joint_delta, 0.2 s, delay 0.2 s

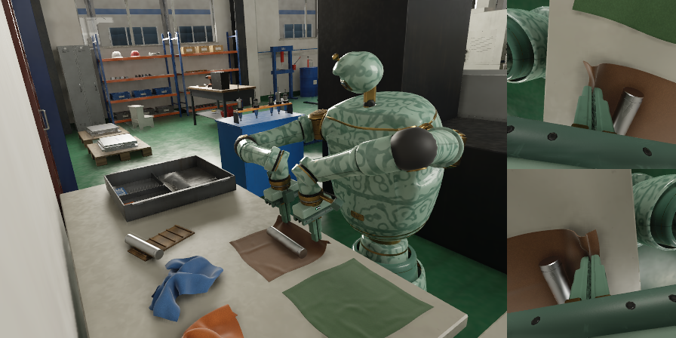R joints 92 27 -83 113 -132 118 136, 420 -73 49, -13 0 -99, -99 1 13, 2. L joints 121 23 -116 112 129 -80 14, 421 76 50, -14 0 -99, 99 -1 -14, 2. Torso joints 213. Base. Camera 1013 736 570, -48 -81 -32, -85 53 -7

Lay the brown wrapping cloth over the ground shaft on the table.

R531479501395567533408502 L495487514397628422426502 B500500500
